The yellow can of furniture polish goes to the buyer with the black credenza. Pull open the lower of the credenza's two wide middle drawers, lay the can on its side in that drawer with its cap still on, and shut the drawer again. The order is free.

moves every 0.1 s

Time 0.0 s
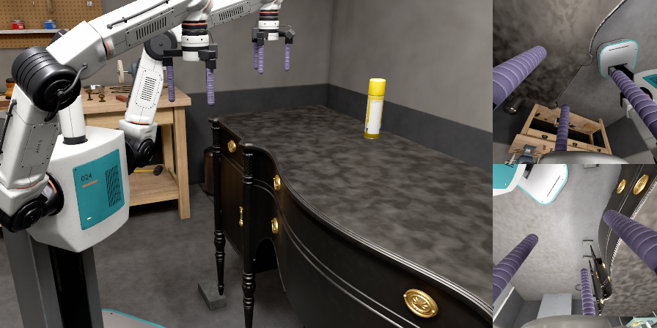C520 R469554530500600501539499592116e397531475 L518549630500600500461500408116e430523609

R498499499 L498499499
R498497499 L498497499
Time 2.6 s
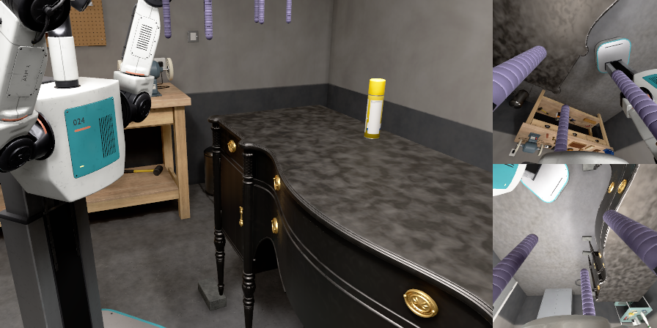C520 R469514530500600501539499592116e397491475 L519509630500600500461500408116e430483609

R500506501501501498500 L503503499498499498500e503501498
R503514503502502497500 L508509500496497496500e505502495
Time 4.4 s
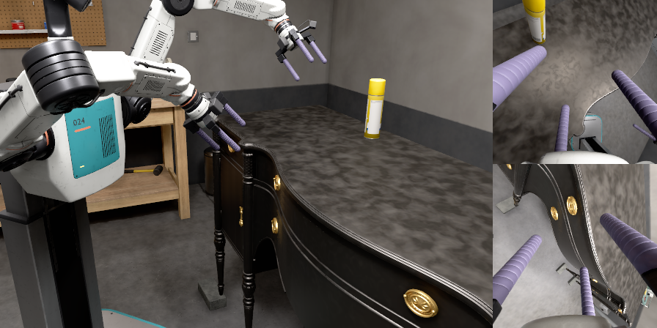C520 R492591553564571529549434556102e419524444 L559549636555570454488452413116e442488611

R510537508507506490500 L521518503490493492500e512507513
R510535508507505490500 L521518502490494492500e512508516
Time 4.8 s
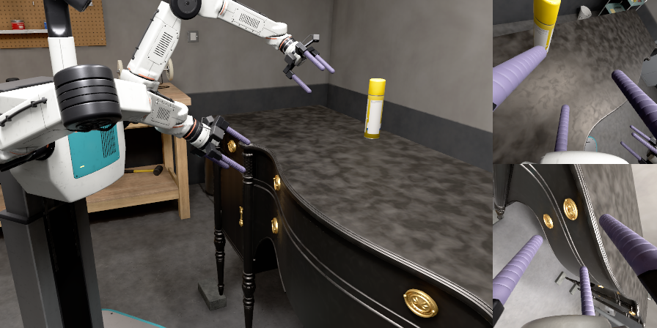C520 R497607557575559529543422545102e428535448 L569558638567555451490441420116e447491617

R510536509506506490500e525536515 L521518504490493492500
R510537510506506490496e525540518 L521518505490493492500
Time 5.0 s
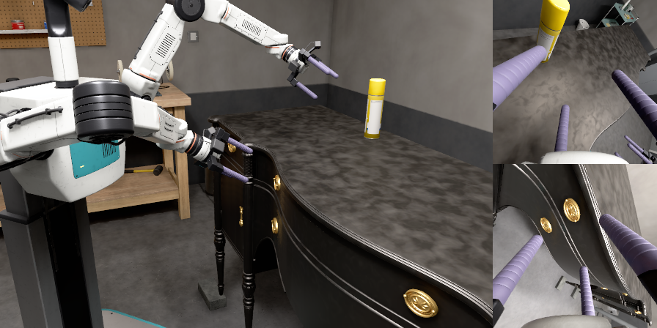C520 R499616560580552529540417539102e433542451 L574562639572548450491435424116e449493622

R511538510507506490500 L521519504490493491500
R512540510508507489494 L520519504489493491500
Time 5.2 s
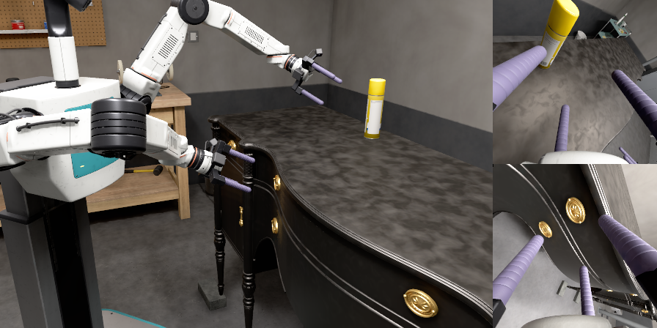C520 R502624562585544527535412533096e438551455 L579567640578539451490430429116e452496627

R513543511508508488500 L520518505489494491500
R513545512508508487500 L520518506490494492500e517522524
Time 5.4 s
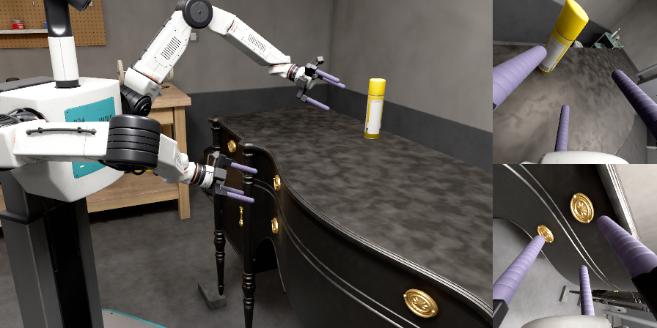C520 R506634565590535525529408525096e443561462 L584571642582530452489425435116e454500633

R512547512508507487500 L520518506490493492500e518524522
R511548511508508487497 L520516504490493491500e517527524
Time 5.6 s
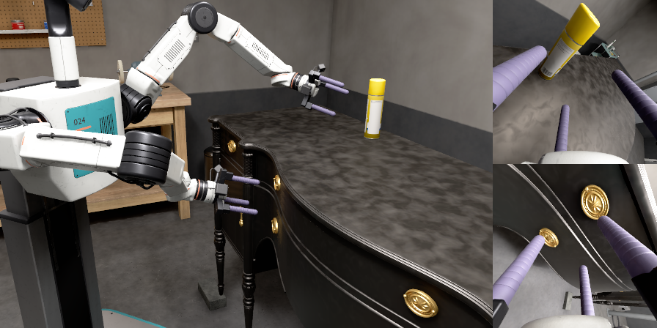C520 R508645568594525522521404518093e446572470 L589576643586522454488421440116e458505638

R510548511508508487507 L520516504490493491500e517530524
R509546511508508488500 L518516505490494492500e517531522
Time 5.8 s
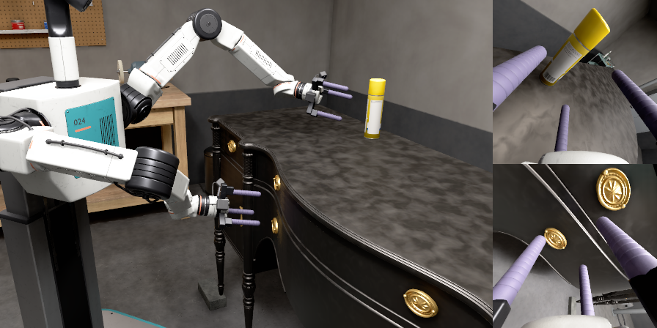C520 R511656571597515517513401510093e447584479 L594580644590513458486418445116e461511643

R509544510508507489500 L516515505491494492500
R508537508507506490500e488551532 L514512504492495493500
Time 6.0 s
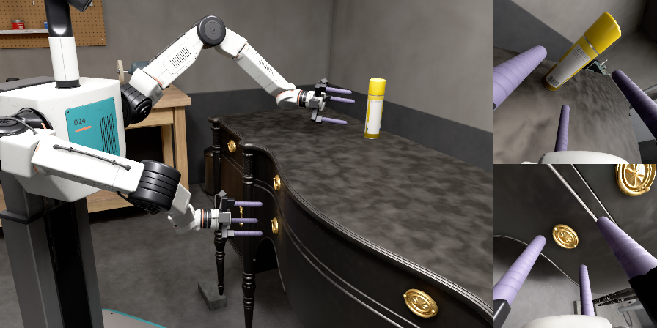C520 R513665573599506513506400503093e445596487 L598584646592505461484415450116e464517648

R505526505505505493500e485546517 L510508502494496495500
R502515502502503496503e487533506 L505503501497497497500
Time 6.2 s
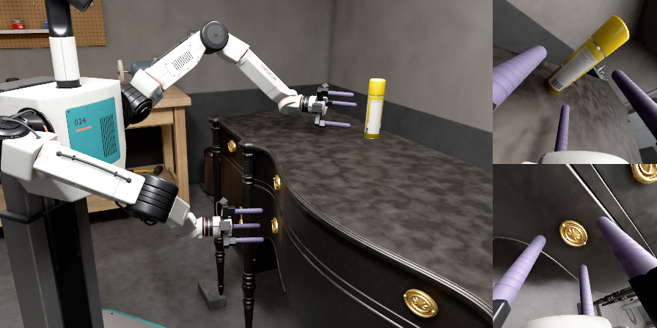C520 R514671575599501510501400500096e442606492 L600586647593501463483413453116e466522650

R500505498500501498500 L500499499499499498500
R500500498500500499494
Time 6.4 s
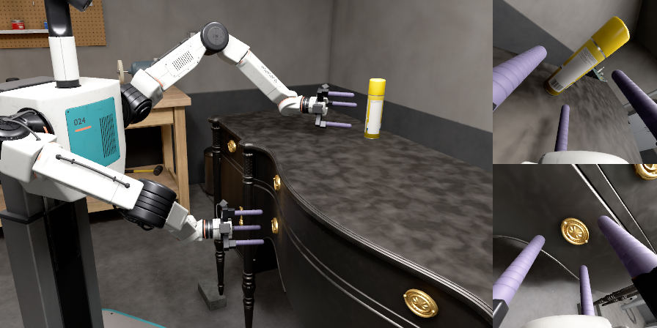C520 R514671574600500510500400500096e441610492 L600586646593500464482413453116e466523651

hold
L499498500
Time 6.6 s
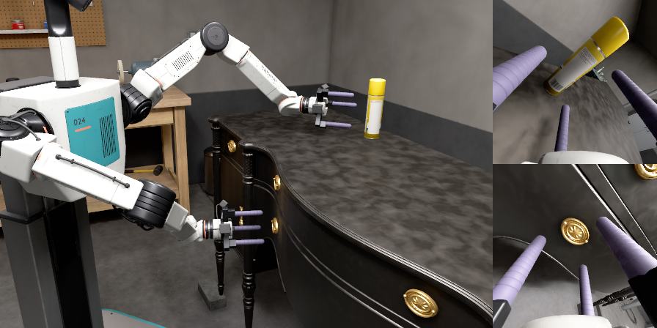C520 R514671574600500510500400500090e441610492 L600586647593500464482413453116e466523651

hold
hold
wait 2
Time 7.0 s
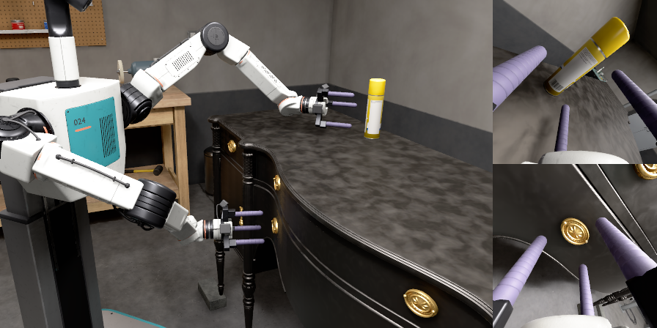C520 R514671574600500510500400500090e441610492 L600586647593500463482413453116e466523651

hold
R498498499 L497497498
L497496498
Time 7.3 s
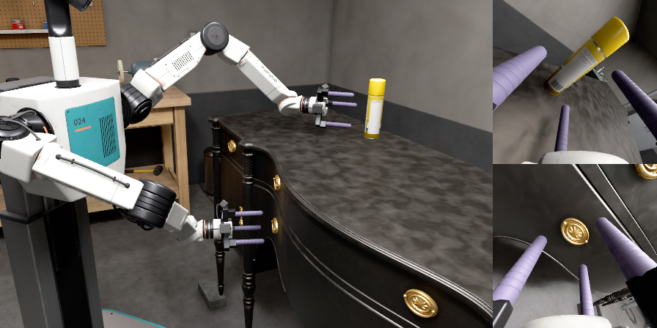C520 R514671574600500510500400500090e441610492 L600586646593500463482413453116e466523651

hold
hold
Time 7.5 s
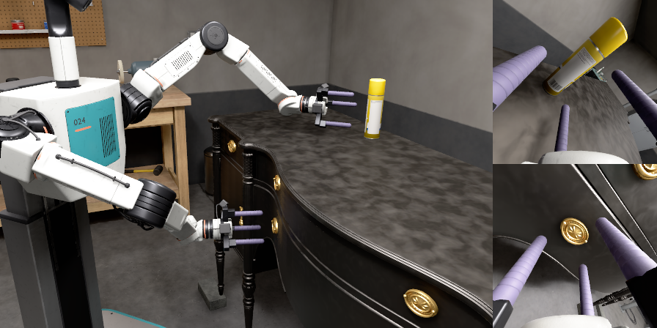C520 R514671574600500510500400500090e441610492 L600586646593500463482413453116e466522651

R499499499
hold
R501498500500500500497 L501498499
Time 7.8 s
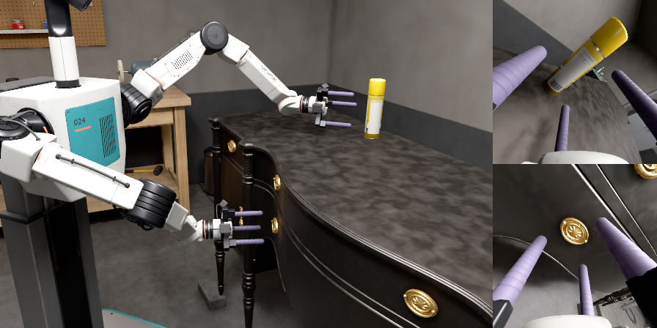C520 R514671574600500510500400500090e441610492 L600586646593500463482413453116e466522651

R506498501e497507500 L506498497
R512499502500500500490e494512498 L514498495
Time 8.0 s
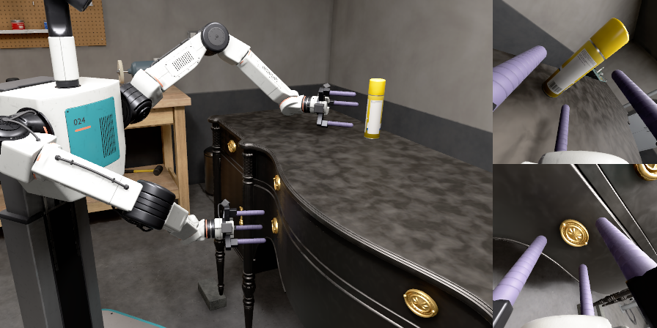C520 R516671575600500509500400500085e440611491 L602585646593500463481413454116e467523650

R518500502e493515499 L523499493
R520499502e494513501 L528499491
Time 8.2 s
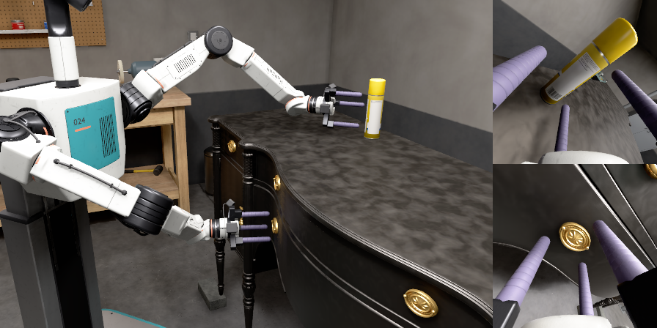C520 R521671575600500509500400500080e439614491 L609586644593500463481413453116e470526649

R517499501 L529499489
R512498501 L527498490
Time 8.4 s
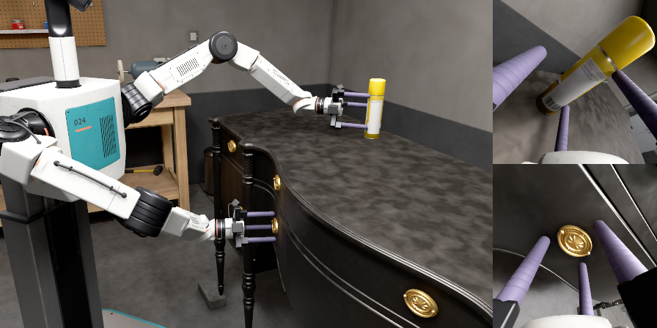C520 R525671576600500509500400500080e438615492 L616586642593500463481413454116e475530646

R506498501 L522498491
R503498500500500500460 L515498493500499500460
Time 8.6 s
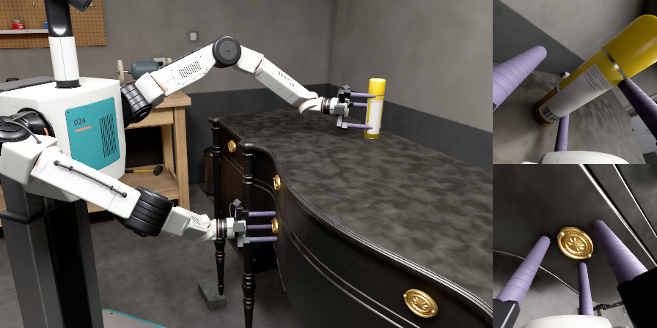C520 R525671576599501510501400500080e438615492 L620586640593500463481413453116e478534643

R503498499500500499460 L509498496500499500460
R503498499500501499460 L505499498500500500460
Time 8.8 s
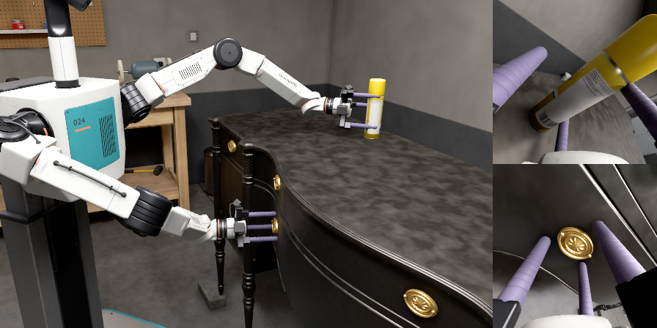C520 R526671576599501510501400500070e438615492 L622586639593500464482413453105e479535642

R503498499500501499460 L501500499500500500460
R502499500500500500460 L499498499500500500460
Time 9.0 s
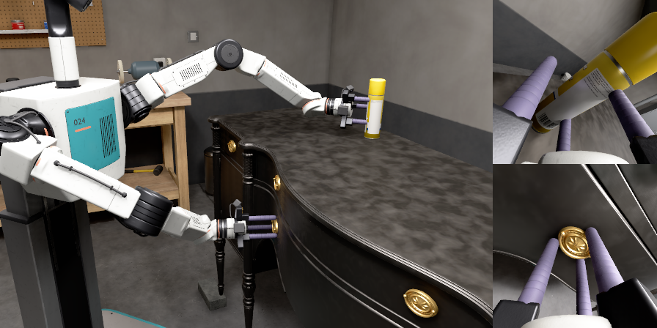C520 R526672576600500510500400500051e438615492 L623586639593500463482413454081e480536642

R502496499500500499490 L497498500500500500490
R501497499500500500490 L497497500500500500490
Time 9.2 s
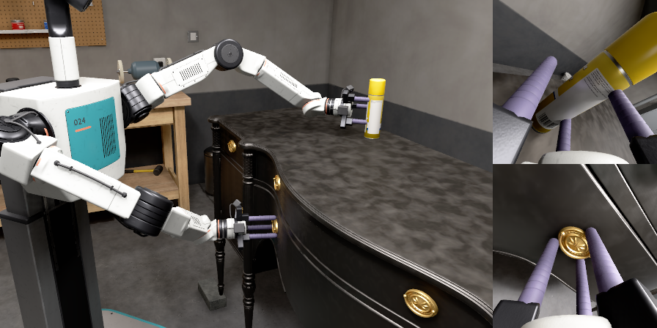C520 R526672576600500510500400500051e438615492 L623586639593500463482413454080e480536642

R500497499500500500490 L497495500500500500490
R498497499 L497491498
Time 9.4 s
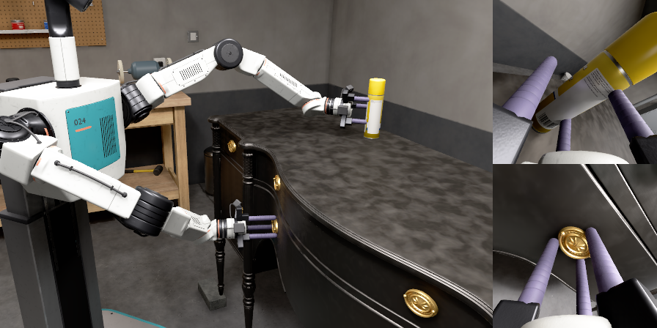C520 R526672576600500510500400500051e438615492 L622586640593500463482413453080e480536642

R496496499 L497486497
R494496499 L496483496e500495494
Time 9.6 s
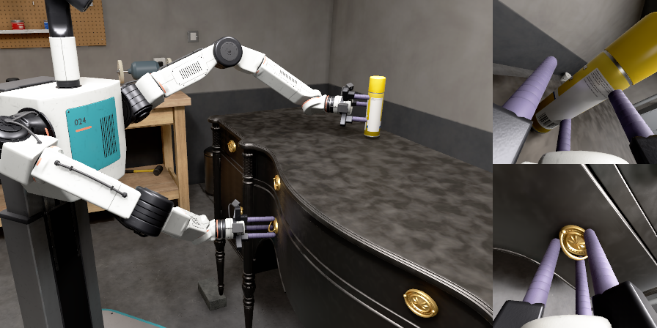C520 R524671576600500510500400500041e438615492 L622583639593500463482413453080e479534642

R496495499500500499490 L496482496
R495499499500500500460 L495484494
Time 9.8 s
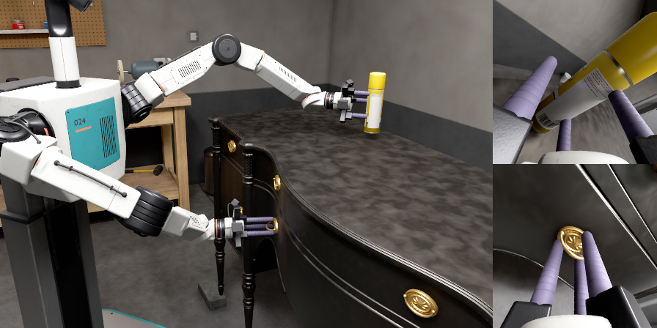C520 R524671576600500510500400500030e438615491 L622580638593500463482413453080e478532641

R496500499500500500465 L494486493
R497501499499500504500 L492487492
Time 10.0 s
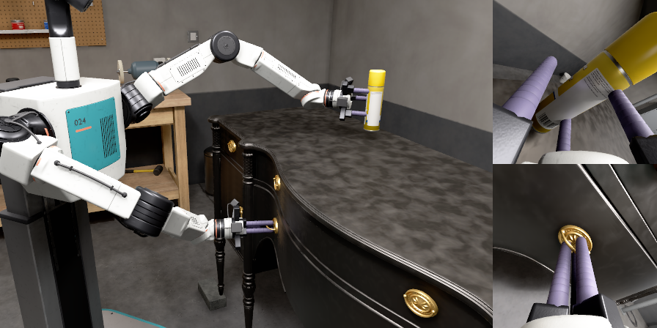C520 R523672576600501510501400500010e438615491 L621577637593500463482413453080e477529640

R497504499499500512500 L491487491
R497506499499500517500 L490489489
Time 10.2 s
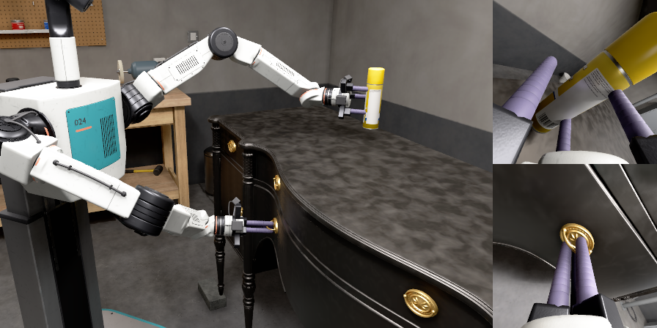C520 R523673576599512510512401501010e439613489 L619575635593500463482413454080e475526640

R497507499498500518500 L491491488
R497508499498500519500 L493493490
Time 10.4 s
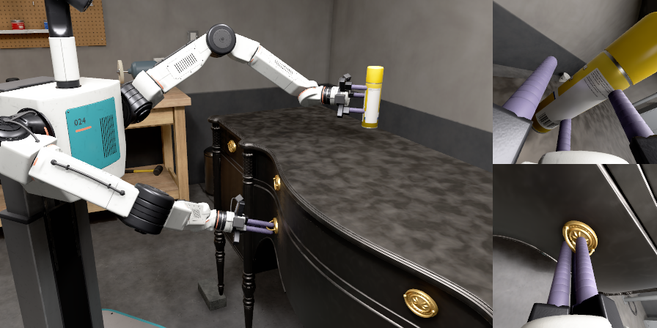C520 R523674576596526509526403503010e440611487 L617574633593500463482413453080e474524640

R497509499499500520500e501495491 L494495493
R496506499499500515500
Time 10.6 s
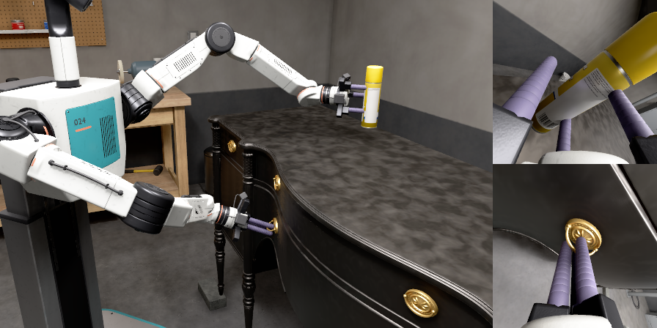C520 R523675576591539509539408504010e441609484 L617573631593500463482413453080e473522639

R497504499 L497497498
hold
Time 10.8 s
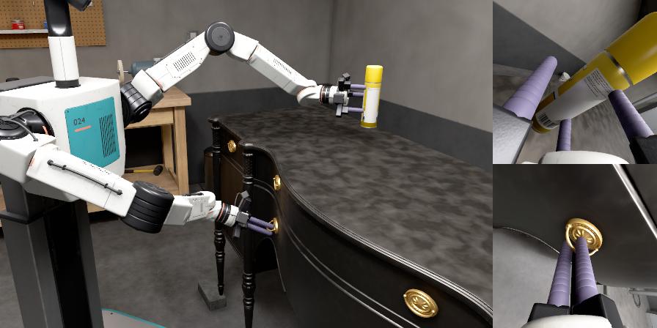C520 R523676576591541509541409504010e441608484 L616573631593500463482413453080e473522639

R497503499500500501500
hold
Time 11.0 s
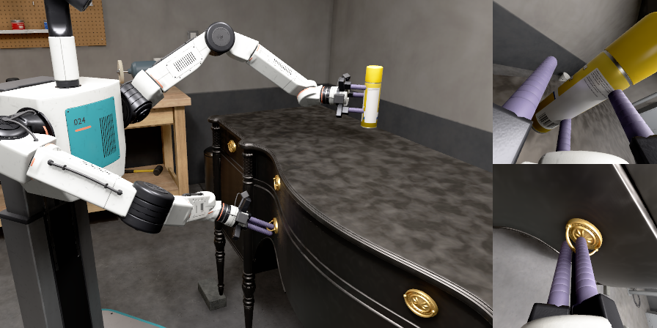C520 R523676576591541509541409504010e441608484 L617574631593500463482413453080e473522639

hold
hold
Le499507510
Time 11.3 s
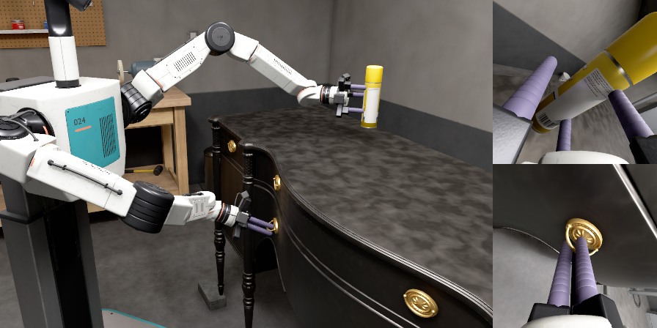C520 R523676576591541509541409504010e441608484 L616573631593500463482413453080e473522640

Le496510519
Le496512521
